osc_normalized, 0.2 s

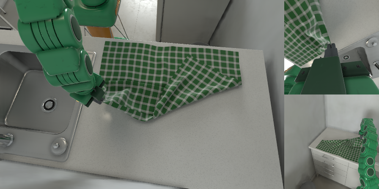R 287 -696 1033, 1 -1 -100, -37 -93 1, 3. Camera 491 -854 1564, -9 34 -93, 99 13 -5

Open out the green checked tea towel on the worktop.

[-0.100, -0.150, -0.097, -0.007, 0.003, 0.214, 0.94]
